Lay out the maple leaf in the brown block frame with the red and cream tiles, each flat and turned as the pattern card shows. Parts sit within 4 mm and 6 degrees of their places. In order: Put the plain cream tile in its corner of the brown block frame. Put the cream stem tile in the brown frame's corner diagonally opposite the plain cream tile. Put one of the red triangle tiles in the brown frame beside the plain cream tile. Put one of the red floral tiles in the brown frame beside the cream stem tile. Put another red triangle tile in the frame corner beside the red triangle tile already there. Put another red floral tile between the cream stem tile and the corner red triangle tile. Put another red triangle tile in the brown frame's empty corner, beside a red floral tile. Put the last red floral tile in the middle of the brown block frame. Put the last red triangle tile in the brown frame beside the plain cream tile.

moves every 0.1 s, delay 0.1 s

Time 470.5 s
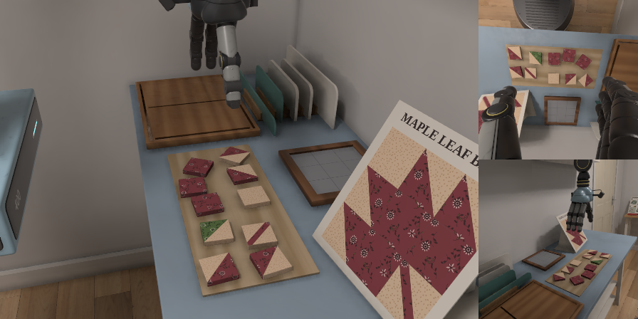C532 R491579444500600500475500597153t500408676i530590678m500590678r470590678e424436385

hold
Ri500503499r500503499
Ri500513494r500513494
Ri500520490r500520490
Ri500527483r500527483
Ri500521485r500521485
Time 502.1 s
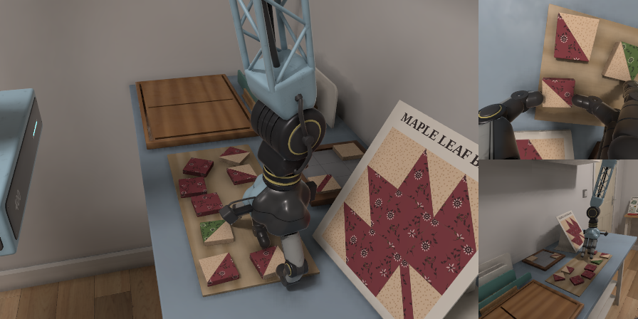C532 R515646395498600506461494592048t500462660i530616663m500534660r470615665e483468370

R500499499i500496503
hold
R499498500
R499496501
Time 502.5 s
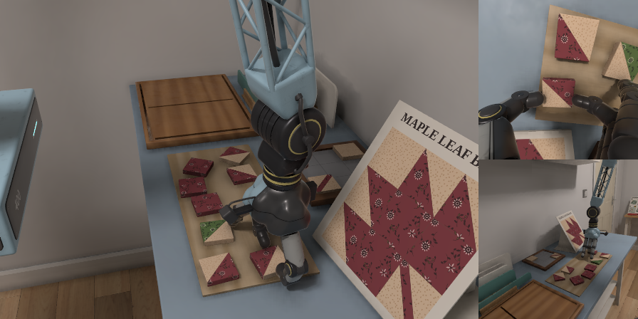C532 R515645395498600506461494592048t500463659i530611667m500534660r470612667e482467369

R499494501e495495503
R500491500
R500489500
R500490500
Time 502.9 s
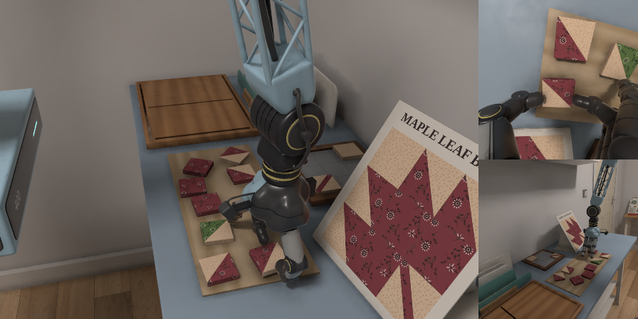C532 R515642395498600506461494592048t500463659i530611667m500534660r470612668e479465369

R500492500
hold
R500498500
hold
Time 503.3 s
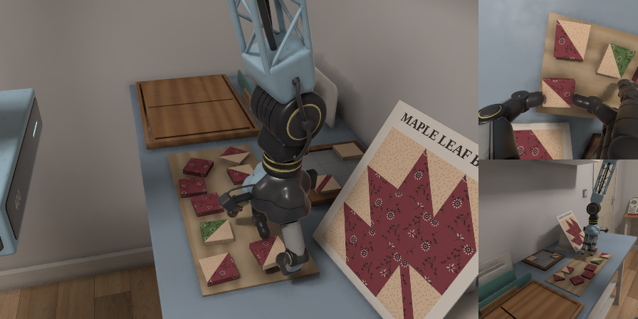C532 R514640395498600506461494592048t500463659i530611667m500534660r470612668e478463369

hold
R501496508500501500500
R503493519
R507493537500501500500
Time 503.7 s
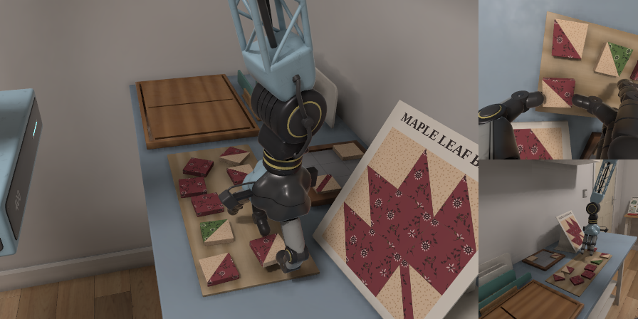C532 R515638399498600506462494592048t500463659i530611667m500534660r470612668e477463371

R511496552500502500500
R516497562501503500500
R520496565
R526496563501502500500
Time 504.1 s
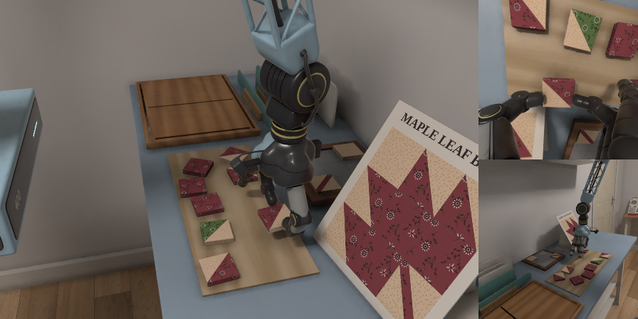C532 R521636422498600506465493593048t500463659i530611667m500534660r470612668e479465384

R531497559500503500500
R536499555501503500500
R539499552501502500500
R543500548501502500500
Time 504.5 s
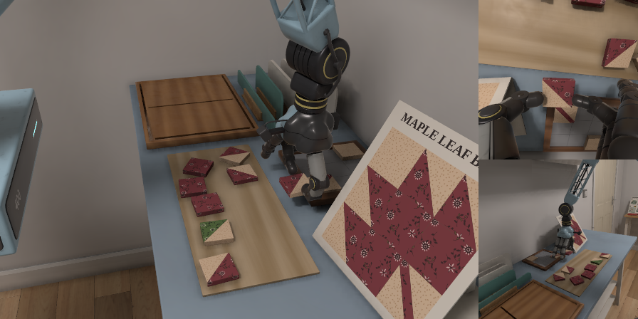C532 R535636445497600507468493595048t500463659i530611667m500534660r470612668e485473396

R546500545501502499500
R549501543501503499500
R552501540501503499500
R551503537501503500500
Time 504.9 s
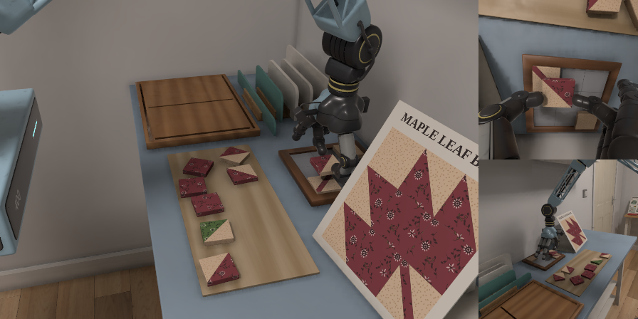C532 R555636464497600507472492596048t500463659i530611667m500534660r470612668e493486405

R547504530
R536504521501502499500
R525503512
R513504505
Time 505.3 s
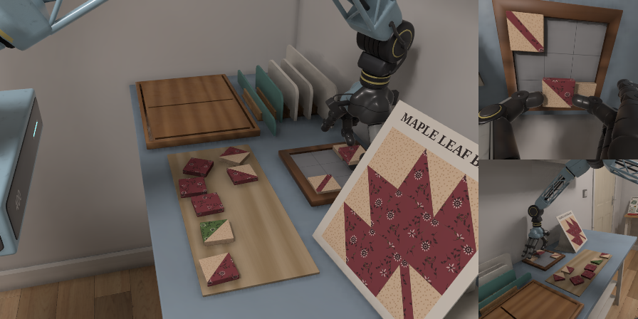C532 R570637474497600508474492596048t500463659i530611667m500534660r470612668e500499411

R505506501
R500506499
R499504499
R500501499500500499500
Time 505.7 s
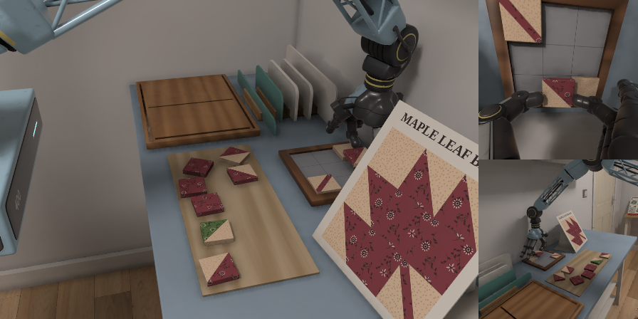C532 R571639474498600508474492596048t500463659i530611667m500534660r470612668e500501411

hold
R500500500
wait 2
R500501500
R500502499
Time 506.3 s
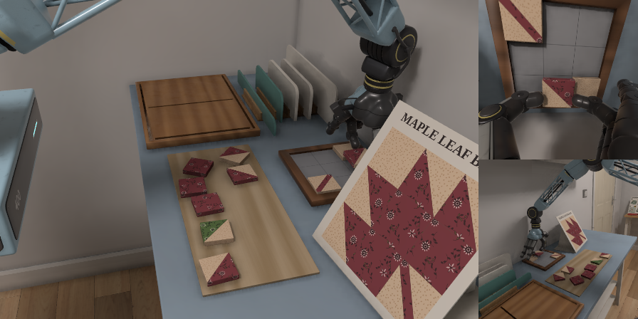C532 R572640474498600508474492596048t500463659i530611667m500534660r470612668e500501411

R501504499
R501505499
R500505499
R500505499
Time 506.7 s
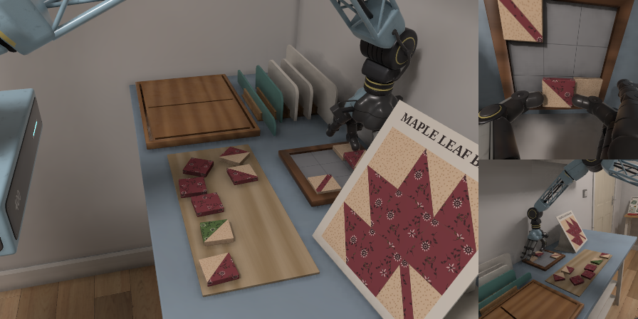C532 R572642473498600508474492596048t500463659i530611667m500534660r470612668e501502411

R500505500
R501504501
R501503502
R501501502
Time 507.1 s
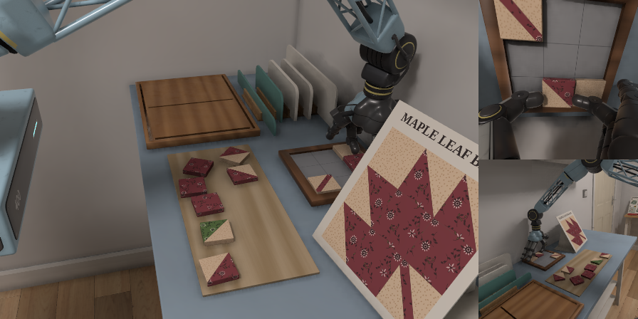C532 R572643474498600508474492596048t500463659i530611667m500534660r470612668e501503412

R501501501
hold
hold
R500499500t500501499m500498499r500504497
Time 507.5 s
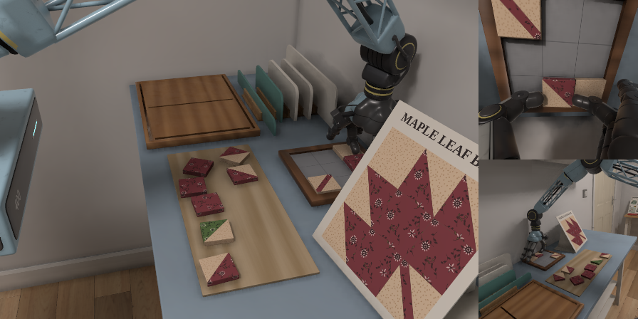C532 R572644474498600508474492596048t500463659i530611667m500534660r470612668e502504412

R500498500m500499500r500501499
R500497500t500500501m500501500r500501500
R500494500
R500490500t500499501m500502501
